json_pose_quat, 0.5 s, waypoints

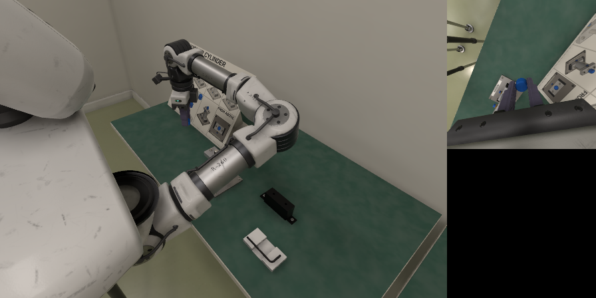R 528 339 167, 1 1 -100, 65 76 1, 23. Base. Camera 231 -327 669, 42 62 -66, 83 -55 1
{"arm": {"position": [0.528, 0.339, 0.167], "rotation": [0.004, 0.345, 0.939, 0.005], "gripper": 0.023}, "base": [0.000, 0.000, 0.000]}

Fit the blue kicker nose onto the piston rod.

{"arm": {"position": [0.547, 0.248, 0.191], "rotation": [0.004, 0.345, 0.938, 0.003], "gripper": 0.000}}
